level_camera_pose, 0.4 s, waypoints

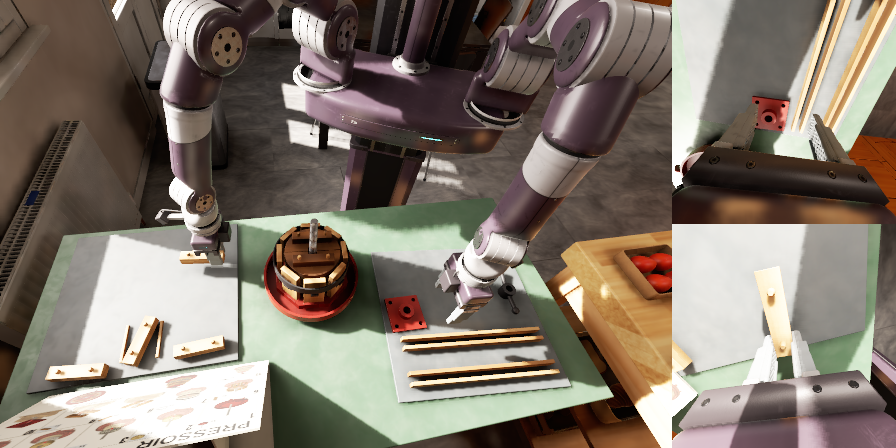R -230 701 418, 0 100 0, -7 0 100, 24. L 295 629 287, 0 100 0, 12 0 -99, 70. Base. Camera 760, 7 80 60, 100 -9 0
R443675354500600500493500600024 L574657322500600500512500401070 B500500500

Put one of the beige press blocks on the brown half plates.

R452664349500600500530500595000
